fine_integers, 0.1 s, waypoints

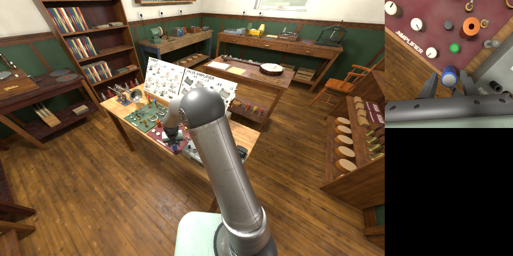R 486 308 72, 14 3 -99, 23 -97 0, 45. Head 5 46. Camera 13 156 718, 70 6 -72, 8 -100 0
48604,30764,7243,-30966,-3587,-2170,4495,794,7987

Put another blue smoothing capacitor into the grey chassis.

48600,30777,6813,-30957,-3569,-2184,4495,775,7989
